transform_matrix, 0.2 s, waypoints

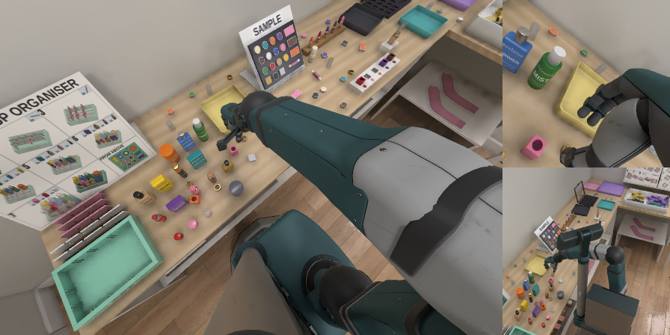R 121 487 131, -1 0 -100, 17 99 0, 42, tips 15 18 125, 21 75 126, 4 75 125. Base. Head 52 69. Camera -25 217 606, 23 28 -93, 78 -62 0
matrix: -0.986 0.167 -0.008 0.121 0.167 0.986 -0.002 0.487 0.008 -0.003 -1.000 0.131; gripper: 0.042; thumb: 0.015 0.018 0.125; index: 0.021 0.075 0.126; middle: 0.004 0.075 0.125
base: 0.000 0.000 0.000
head: 0.900 1.200

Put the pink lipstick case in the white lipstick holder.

matrix: -0.987 0.162 -0.008 0.118 0.162 0.987 -0.002 0.488 0.008 -0.003 -1.000 0.116; index: 0.022 0.075 0.126
